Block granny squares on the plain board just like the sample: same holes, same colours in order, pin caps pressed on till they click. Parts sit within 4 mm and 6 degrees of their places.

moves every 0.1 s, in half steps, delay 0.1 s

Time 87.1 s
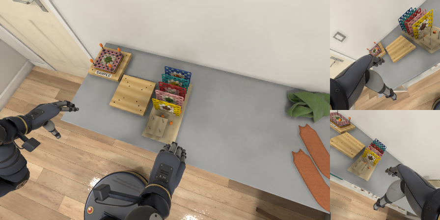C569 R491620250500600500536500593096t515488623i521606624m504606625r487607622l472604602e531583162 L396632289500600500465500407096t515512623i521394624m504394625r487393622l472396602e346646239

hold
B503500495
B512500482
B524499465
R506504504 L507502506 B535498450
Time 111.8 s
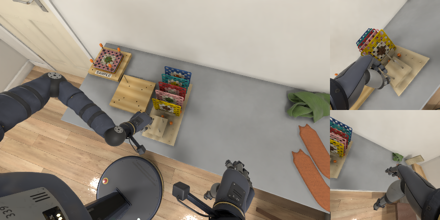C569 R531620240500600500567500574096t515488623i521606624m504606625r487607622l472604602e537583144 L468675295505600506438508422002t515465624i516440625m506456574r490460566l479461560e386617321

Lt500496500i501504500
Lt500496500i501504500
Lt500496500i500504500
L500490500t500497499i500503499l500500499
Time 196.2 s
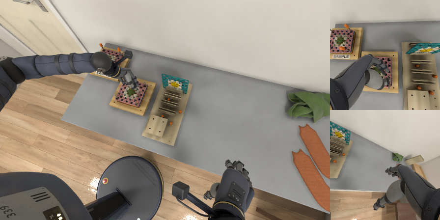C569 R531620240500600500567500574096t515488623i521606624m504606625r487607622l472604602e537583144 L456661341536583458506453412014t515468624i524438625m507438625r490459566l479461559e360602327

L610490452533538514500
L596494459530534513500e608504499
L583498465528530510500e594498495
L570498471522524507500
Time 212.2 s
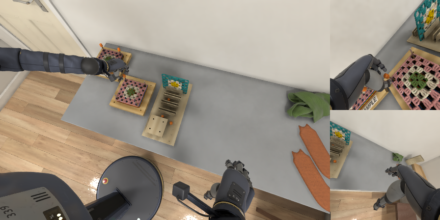C569 R531620240500600500567500574096t515488623i521606624m504606625r487607622l472604602e537583144 L433671366502600503441504420016t516475624i515432626m507456573r490460565l478460559e347587328

L497502505t500497500i500503500
Lt499496500i500505500
hold
Lt499496500i500505500
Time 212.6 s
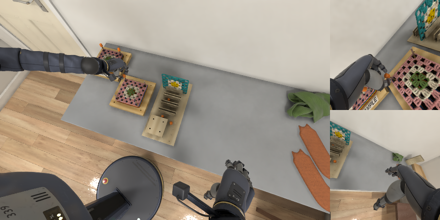C569 R531620240500600500567500574096t515488623i521606624m504606625r487607622l472604602e537583144 L433671367502600503441504420008t515470624i515437626m507457574r490460566l479461560e347587328

Lt500496500i501505500
Lt500496500i500505500
Lt501497499i501504499
Lt501492497i501509496m500500498r500500498l500500498
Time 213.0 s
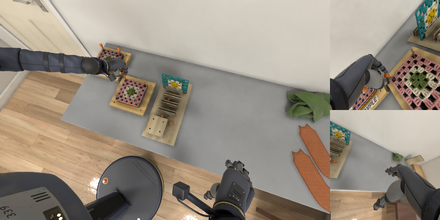C569 R531620240500600500567500574096t515488623i521606624m504606625r487607622l472604602e537583144 L433671367502600503441504420004t515468625i515440626m507457574r490460566l479461560e347587328

Lt501486495i502514494m500500497r500500497l500500497
Lt501485495i502514495l501500497
Lt501484495m500500497r500500497l501500497
Lm500500497r500500497
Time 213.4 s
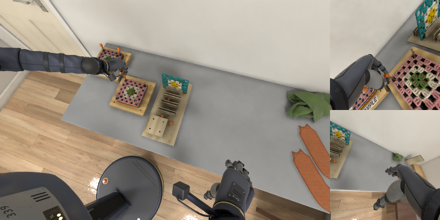C569 R531620240500600500567500574096t515488623i521606624m504606625r487607622l472604602e537583144 L433671367502600503441504420002t515467624i516442625m507457571r491460563l480461557e347587328

Li503515494m500500497l500500497
L500502500m500500497r499500497
Lm500500497l500500498
L502504499t502487496i501512496m500500497r500500497l500499498
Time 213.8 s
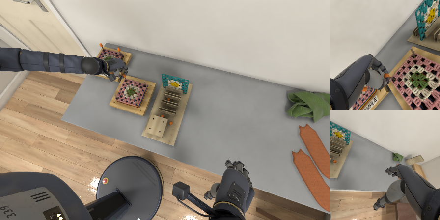C569 R531620240500600500567500574096t515488623i521606624m504606625r487607622l472604602e537583144 L433671367502600503441504420002t514466624i517442625m507457568r490460560l479461554e347587328

L502506499t503492498i500507498m500500497r500499497
L500508500t503494498i500505498m500500497r500499498
Lt503493498i501507498m500499498l500499499
L498506501t502491497i501508497r500499499
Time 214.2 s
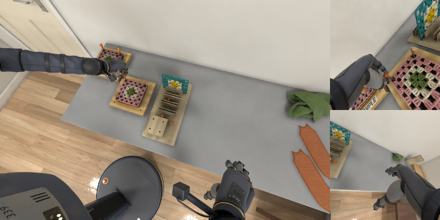C569 R531620239500600500567500574096t515488623i521606624m504606625r487607622l472604602e537583144 L433672367502600503441504420003t515467624i516442625m507456564r490459557l479460552e347588328

Lt502489497i502510497m500499499l500499499
Lt502487496i502512496r500499499l500499499
Lt502486496i502513496r499499499
Lt501489497i501510497
L499502498t500497499i500503499r500500501
L499498498t500501500i501500500r501501501
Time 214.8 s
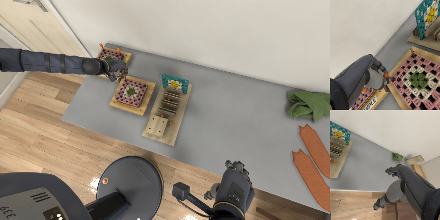C569 R531620239500600500567500574096t515488623i521606624m504606625r487607622l472604602e537583144 L433672367502600503441504420002t515466624i516442625m507455563r490458556l478458551e347588328

L498496501t500502500i500498500
L498494501t500503500i500497500
Lt500503500i499496500
Lt500506500i499493500m500501503r500501502l501502502
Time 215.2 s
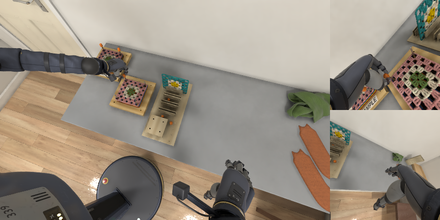C569 R531620240500600500567500574096t515488623i521606624m504606625r487607622l472604602e537583144 L433671367502600503441504420006t515469624i516440625m507455563r491459557l478458551e347588328

Li499493500m500500504l501503503
Lm500503506r499501506l500501504
Lm499501507r499500504l500501503
L498500501t501498500i500502500m499500507r499500506l500500506
